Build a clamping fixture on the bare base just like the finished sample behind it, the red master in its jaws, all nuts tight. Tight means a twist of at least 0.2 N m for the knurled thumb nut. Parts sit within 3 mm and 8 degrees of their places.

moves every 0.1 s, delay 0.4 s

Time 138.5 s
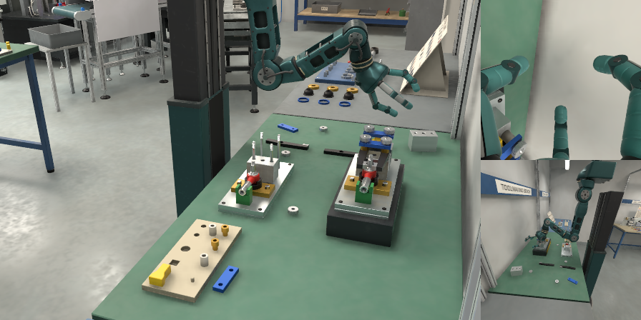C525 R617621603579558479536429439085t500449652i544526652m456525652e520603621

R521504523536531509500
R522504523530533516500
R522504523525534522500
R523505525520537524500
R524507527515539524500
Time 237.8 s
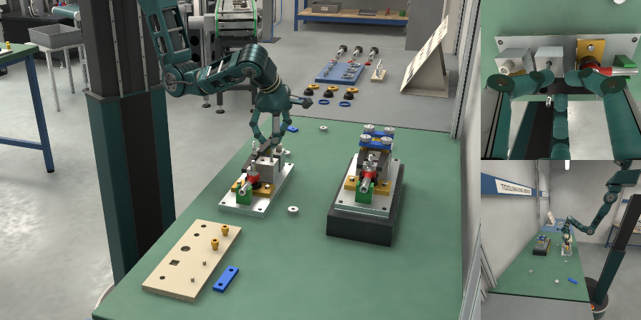C525 R520636570498600503422500437020t500482650i513507651m480511652e459600596

Rt499503498i490501496m519493490
Rt499503499i490501497m519493491
Rt499503499i490501496m519493490
R499500500t499503499i490501496m519493490
R499506500t499503499i490501496m519493490
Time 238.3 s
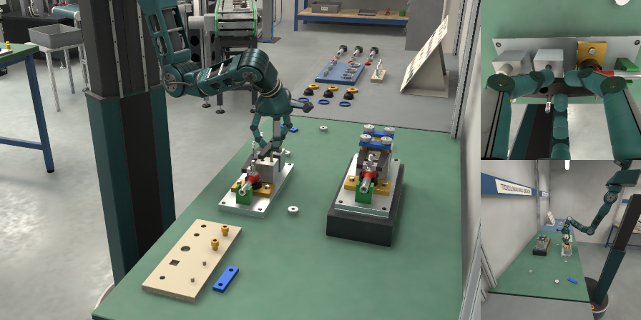C525 R521638570498600503422500437020t500482650i513507651m480511652e459600597

R500513500t499503499i490501497m519493491
R500517500t499503499i490501497m519493491
R500518500t499503499i490501497m519493491
R500516500t499503499i490501496m519493491
R500513500t499503499i490501496m519493491
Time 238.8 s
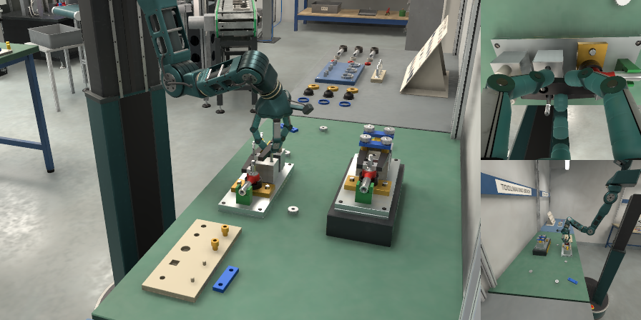C525 R521642570498600503422500437020t500482651i513507651m480511652e459600597

R499508501t499503499i490501496m519493491
R498503501t499503499i490501496m519493491
Rt499503498i490501496m519493490
R500500500t499503498i490501496m519493490
Rt499503498i490501496m519493490
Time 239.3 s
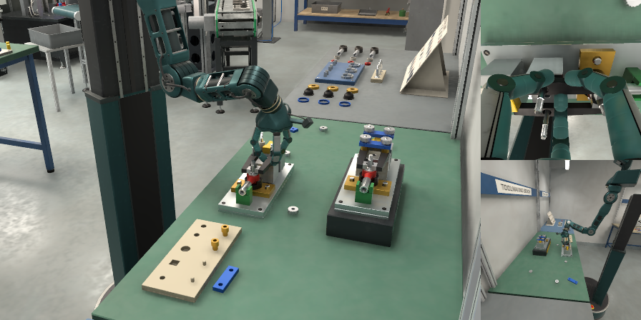C525 R521649570498600503422500437020t500482651i513507651m480511652e457600598

Rt499503499i490501496m519493490
Rt499503499i490501496m519493490
Rt499503499i490501496m519493490
R500500500t499502499i493500497m516494493
Rt500501500i497500499m506498498
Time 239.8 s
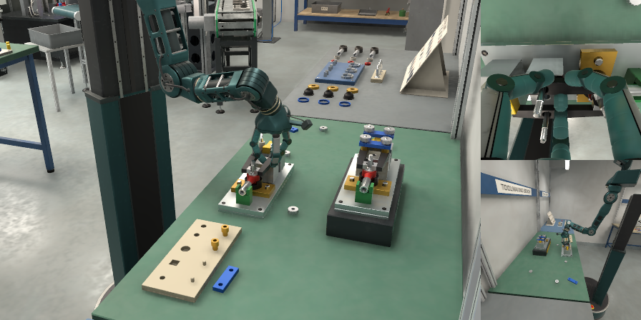C525 R521650570498600503422500437020t500482650i513507651m480511652e457601598

Rt500499500i501500500m499500500
hold
Rt500498500i502501500m499500500
Rt500497500i502501500m499501499
Rt500496500i503502500m498501499
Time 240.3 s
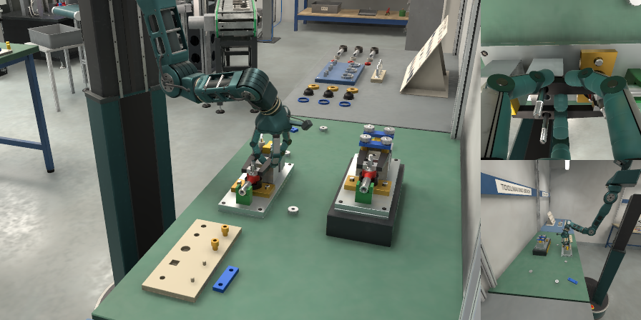C525 R521650570498600503422500437022t500481651i513508651m479512652e457601598

Ri503502500
Rt500499500i502501500
Rt500499501i505503501m501500501
R500499500t500498501i505503501
R500493500t500497501i505503501
R500486500
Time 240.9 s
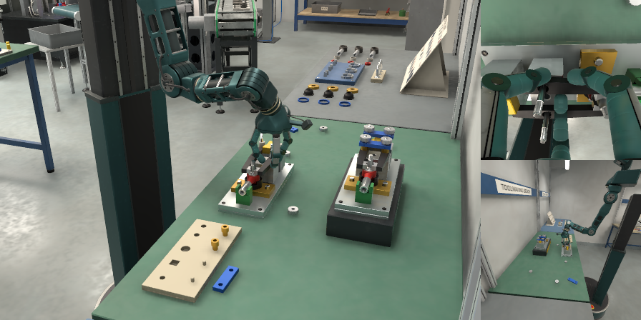C525 R521650570498600503422500437030t500477651i517510651m476514651e457601598

R500489500t500498501
Rm499500500
R500499500
hold
R501499499t500502500i499499501m502499500
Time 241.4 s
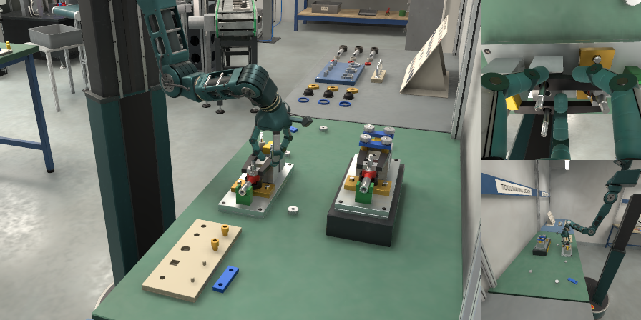C525 R521646570498600503422500437036t500474652i522513652m477513652e457600598

R507493494498500498500t500505500i497498501m504497500
R515485487497500496500t500503500i499499500m502499500
R524476480495500495500t500504499i495497498m505497498
R529469476494500494500t500501500i498499500m502499500
R530465474494500492500t500503499i496497499m504498499
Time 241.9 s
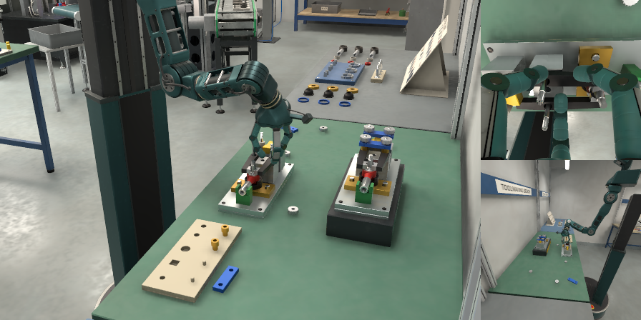C525 R522645569499600502422500437034t500475653i522513653m478513653e458600597

R529464474494501492500t500507497i491495496m508495496
R527463474494501492500t500500501i501500500m499500500
R525462473494502493500t500498501
R521463469494503493500m495503503
R516466464494505493500
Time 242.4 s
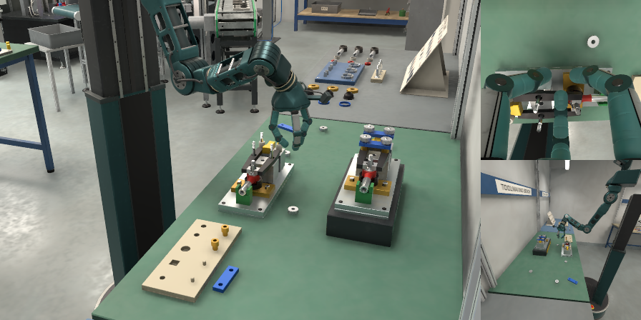C525 R537628556512599492422504437021t500480651i516509651m484509651e469595589

R504477457496509495500
R492490452499512497500
R484497449500513498500
R480500450500513498500
R477500451499514498500
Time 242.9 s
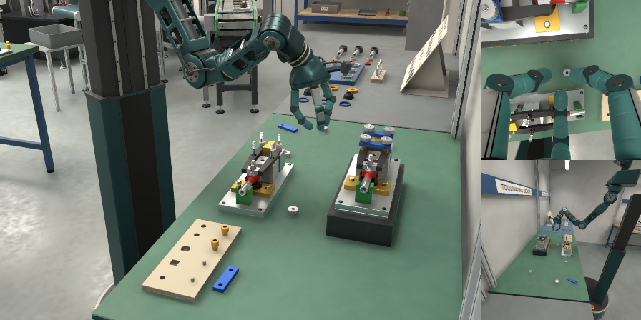C525 R546610535522596480416508446027t500479652i519511652m481511653e477587578

R475500453499514499500
R473499455500513499500
R471500455500513499500
R469500456499513499500
R467500458499513499500
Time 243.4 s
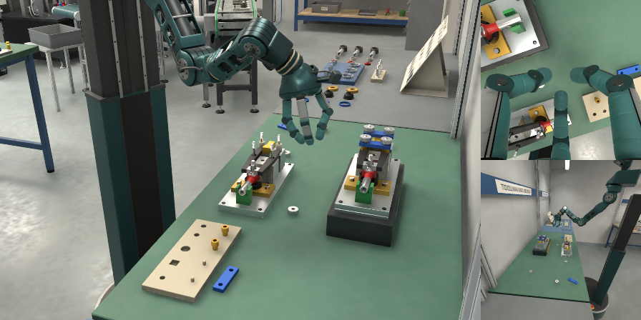C525 R536609510519595476406510466027t500479652i519511652m481511653e473583567

R464499461499513499500
R463500463499513500500
R463510473501511501500
R464522486504510501500
R470533501506508502500
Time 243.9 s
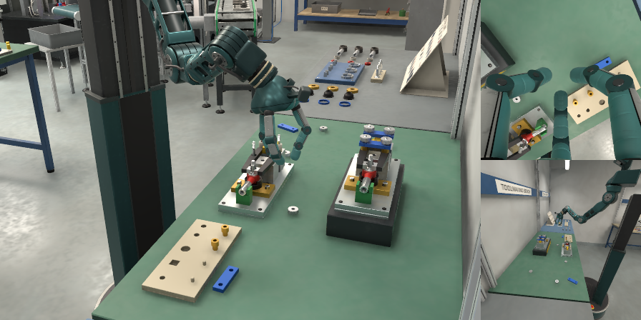C525 R519610486515595472401512490027t500479652i519511652m481511653e466578557

R476541514507505503500
R482544523507502503500
R486543529508501503500
R488541532508501503500
R489540533508500503500
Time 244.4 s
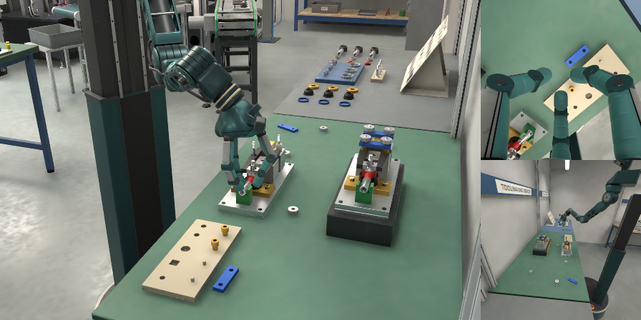C525 R501623481508597478401509507027t500479652i519511652m481511653e458581557

R489539535508500503500
R489537535508500502500
R491532529507500502500
R493525520505500501500
R497514510
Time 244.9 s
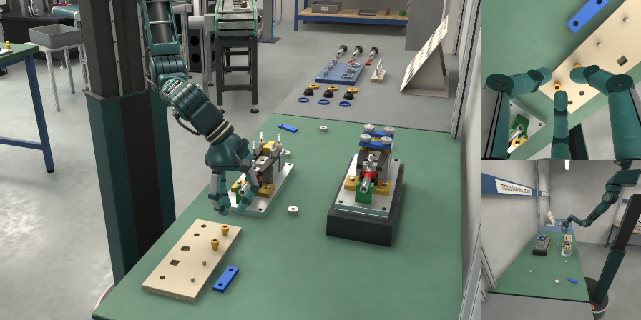C525 R494646499502600492400503509027t500479652i519511652m481511653e454590568

R499505503
hold
hold
R500506500501500501500
R500513500
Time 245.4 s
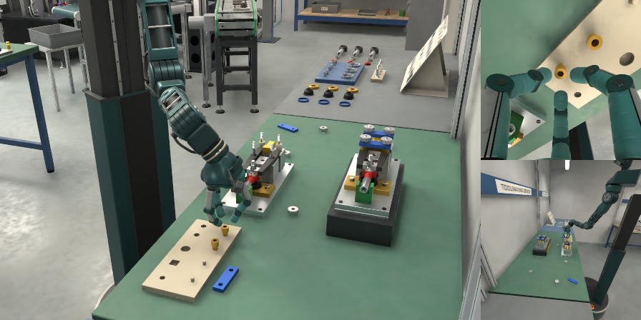C525 R491657508500600499400500509027t500479652i519511652m481511653e453593573

R501515500
R501512500
R500507500
hold
hold
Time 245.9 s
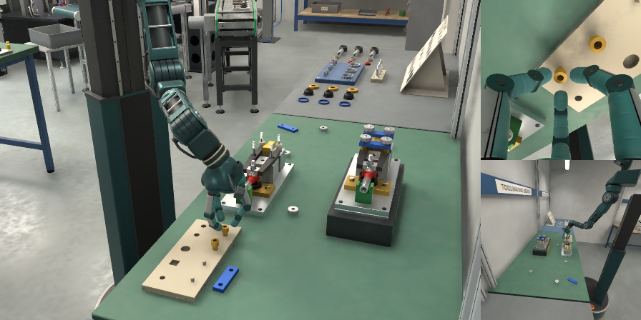C525 R491661508499600500400499509027t500479652i519511652m481511653e453592572

hold
Rt500504501i497498501m505497500
hold
Rt500505500i496498500m505497500
Rt500506500i495497500m505497500
Rt500506500i495497500m505497500
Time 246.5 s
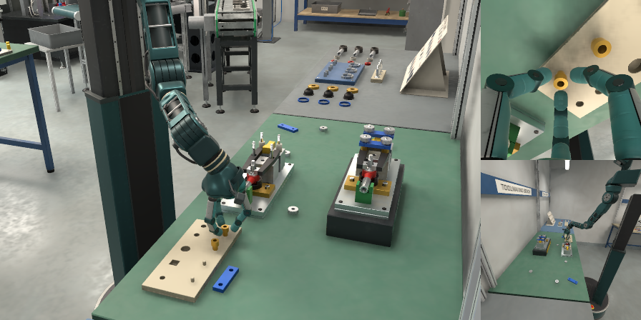C525 R491663508499600500400499509027t500479652i519511652m481511653e453592571

Rt500503500i495497500m505497500
Rt500505497i494497496m506497496
Rt500511494i487492492m514492491
Rt500516491i480489487m520488486
Rt500516491i479488487
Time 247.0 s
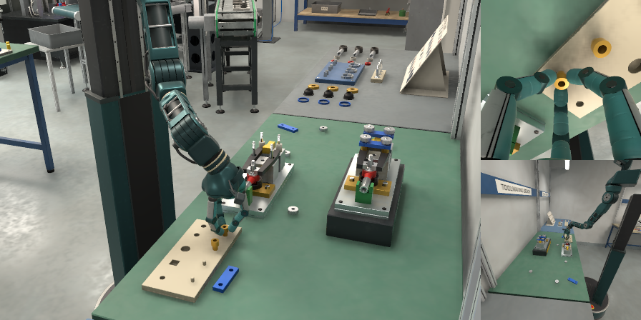C525 R491663508500600500400500509014t500485654i514508654m487508654e453592571

Ri479488486
hold
hold
R501488501i480488487
R502477504
